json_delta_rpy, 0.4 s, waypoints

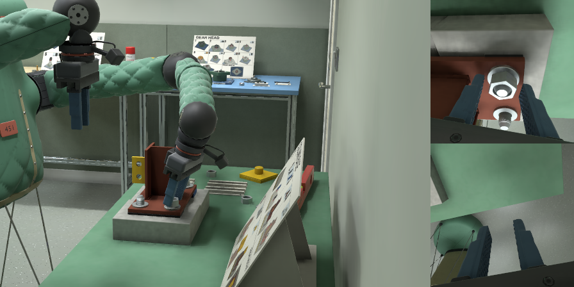R 659 -520 335, 0 0 -100, 14 -99 0, 28. L 752 -247 99, -31 4 -95, -12 -99 0, 44. Camera 1267 -1611 602, -28 93 -24, 96 29 2

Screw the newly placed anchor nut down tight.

{"right": {"position": {"x": -0.2, "y": 0.1, "z": 0.2}}, "left": {"position": {"x": -0.8, "y": -0.5, "z": -1.2}, "rotation": {"roll": -0.2, "pitch": 0.1, "yaw": -0.5}, "grip": 0.37}}
